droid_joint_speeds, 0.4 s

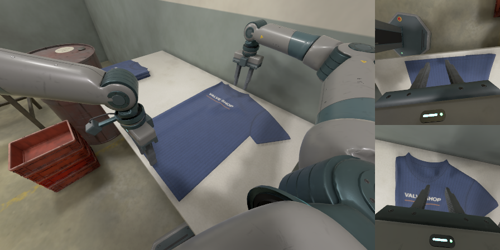R joints 101 68 -99 76 -89 93 -98, 600 -625 921, 0 -4 -100, -96 -27 1, 50. L joints 111 10 -104 121 105 -70 31, 411 -38 916, -3 -1 -100, 96 27 -3, 50. Torso joints 618. Base. Head -28 47. Camera 125 -40 1343, 60 -32 -73, -47 -88 0

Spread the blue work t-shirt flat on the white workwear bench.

[-0.10, 0.30, 0.00, 0.13, -0.01, -0.11, -0.11, 0.61, -0.08, -0.21, -0.11, 0.06, -0.23, 0.13, 0.24, 0.61, -0.001, 0.000, 0.000, 0.000, 0.00, 0.00]
